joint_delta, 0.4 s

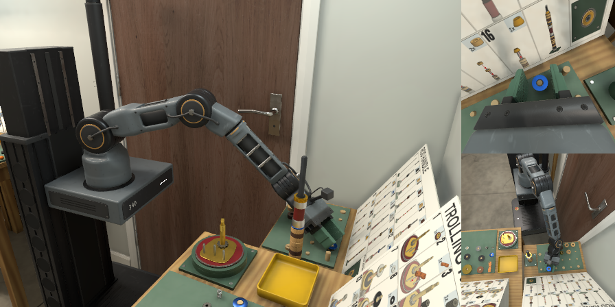R joints -10 67 68 -102 28 -56, 759 42 36, 76 -32 -56, -38 -92 0, 41. Torso joints 430. Base. Camera 761 -742 567, -33 87 -37, 93 36 1

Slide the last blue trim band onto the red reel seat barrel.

R500510495490501512500 B500500500
